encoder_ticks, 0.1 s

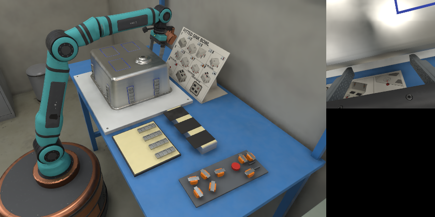R joints 10 17 73 1 101 4, 771 -126 147, -20 5 -98, 25 97 0, 110. Base. Camera -126 -1105 794, 55 56 -63, 71 -70 0
2165,2238,2884,2057,3200,2095,110,0,0,2048

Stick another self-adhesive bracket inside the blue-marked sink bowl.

2165,2226,2901,2057,3195,2095,110,0,0,2048
